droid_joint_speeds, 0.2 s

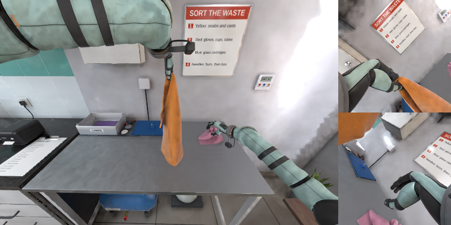R joints 41 47 -26 83 81 -36 -6, 642 -230 168, 48 30 -83, 70 44 56, 26, tips 12 20 104, 18 59 106, 4 59 105. L joints 134 47 -92 86 105 -79 93, 540 10 511, 34 -6 -94, -94 6 -35, 2, tips 11 -28 106, 19 -42 105, 3 -42 107. Torso joints 331. Base. Head 1 27. Camera 110 1 597, 87 2 -50, 2 -100 0

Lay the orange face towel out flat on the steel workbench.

[0.00, -0.22, -0.01, -0.20, -0.57, 0.17, 0.28, 0.67, 0.000, 0.000, 0.000, 0.000, 0.000, 0.000, 0.000, 0.000, 0.000, 0.15, -0.27, -0.17, -0.32, 0.50, -0.49, 0.30, 1.00, 0.000, 0.000, 0.000, 0.001, 0.006, -0.003, 0.000, 0.000, 0.000, 0.000, 0.000, 0.000, 0.00, 0.00, 0.00]
